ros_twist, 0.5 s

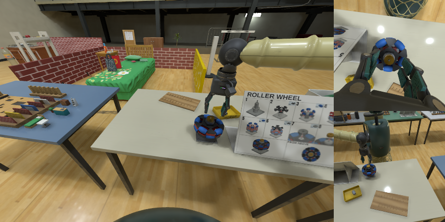R 550 -225 194, 0 0 -100, 33 94 0, 60. Base. Camera 137 -1 493, 80 -1 -60, -1 -100 0

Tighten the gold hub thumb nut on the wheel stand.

twist: {linear: {x: -0.100, y: -0.002, z: 0.120}, angular: {x: 0.00, y: 0.00, z: 0.00}}
gripper: {position: 0.060}
cmd_vel: {linear: {x: 0.000, y: 0.000}, angular: {z: 0.000}}
